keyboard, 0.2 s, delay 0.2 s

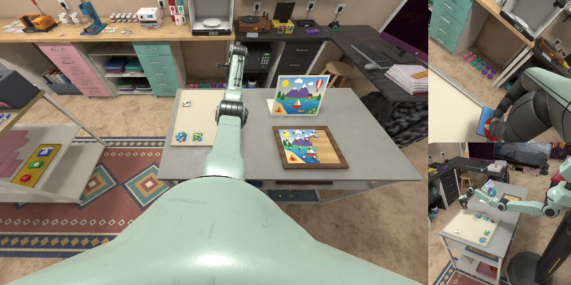R 84 565 820, 0 100 0, -3 0 100, 0, tips 19 42 148, 22 67 150, 8 54 76, -14 51 67. Base. Head 0 57. Camera 665, -1 84 54, 100 1 0

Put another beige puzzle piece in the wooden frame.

> a1 r15
